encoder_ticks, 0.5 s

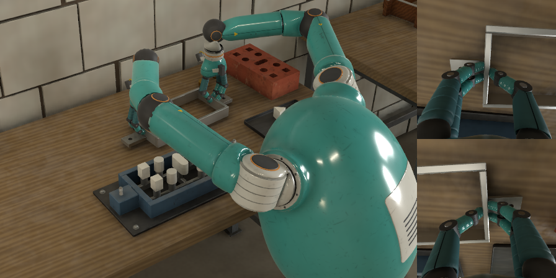R joints 92 84 -68 100 -84 85 -33, 510 -345 888, 0 0 -100, -33 -94 0, 3, tips 0 -12 144, 12 8 146, -12 8 146. L joints 121 16 -87 49 -80 79 -52, 602 -88 890, 10 -4 -99, -34 -94 0, 2, tips 0 10 144, 12 -10 146, -12 -9 146. Torso joints 411. Base. Camera -391 1312 2059, 39 -72 -58, -87 -49 2
3099,3003,1278,3183,1089,3019,1677,3,0,-12,144,12,8,146,-12,8,146,3420,2235,1055,2601,1133,2950,1452,2,0,10,144,12,-10,146,-12,-9,146,411,0,0,2048

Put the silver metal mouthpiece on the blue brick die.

3106,3007,1284,3184,1096,3029,1677,0,0,19,125,12,-17,132,-12,-16,132,3426,2241,1059,2610,1136,2955,1455,0,0,-21,123,12,15,132,-12,15,132,412,0,0,2048
